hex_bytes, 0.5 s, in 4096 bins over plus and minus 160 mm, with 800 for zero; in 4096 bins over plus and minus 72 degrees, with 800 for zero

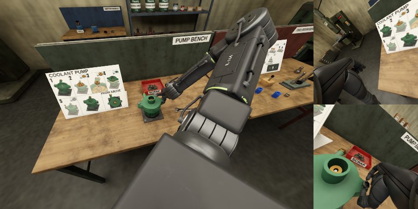R 40 478 483, -13 99 7, -3 -8 100, 14, tips 13 20 90, 14 58 91, 6 37 56, -9 35 49, -18 34 44. L -476 293 121, 0 100 0, 83 0 -56, 81, tips 13 10 103, 18 -89 104, 3 -90 105, -11 -90 102, -24 -88 86. Base. Head -56 48. Camera 599, 0 74 67, 100 0 0

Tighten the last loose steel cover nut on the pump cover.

81580F8008497CD1C0CF98008008008008008007F37FD82A8047F683E8037F381F7FC8037FF800800800000800800800800800800800800800800800800800800800800800800800800
